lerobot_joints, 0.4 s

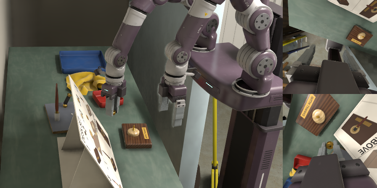R joints -15 37 32 84 0 26 -111, 461 -85 952, 1 0 -100, 81 59 1, 24. L joints -3 16 12 128 0 24 3, 352 173 1068, 0 0 -100, 0 -100 0, 94. Torso joints 825. Base. Camera 1005 1367 1847, -37 -81 -46, -92 37 8
{"right_j1.pos": -14.6, "right_j2.pos": 36.7, "right_j3.pos": 32.3, "right_j4.pos": 83.8, "right_j5.pos": -0.4, "right_j6.pos": 26.5, "right_j7.pos": -111.4, "right_grip.pos": 25, "left_j1.pos": -3.3, "left_j2.pos": 15.8, "left_j3.pos": 12.4, "left_j4.pos": 127.7, "left_j5.pos": -0.2, "left_j6.pos": 24.1, "left_j7.pos": 3.4, "left_grip.pos": 100, "t1.pos": 825.4, "forward.pos": 0.0, "left.pos": 0.0, "turn_left.pos": 0.0}

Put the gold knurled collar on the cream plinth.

{"right_j1.pos": -24.6, "right_j2.pos": 31.3, "right_j3.pos": 36.6, "right_j4.pos": 91.6, "right_j5.pos": 0.1, "right_j6.pos": 20.4, "right_j7.pos": -109.6, "right_grip.pos": 0, "left_j1.pos": -3.3, "left_j2.pos": 15.9, "left_j3.pos": 12.4, "left_j4.pos": 127.7, "left_j5.pos": -0.2, "left_j6.pos": 24.1, "left_j7.pos": 3.4, "left_grip.pos": 100, "t1.pos": 825.4, "forward.pos": 0.1, "left.pos": 0.0, "turn_left.pos": 0.0}
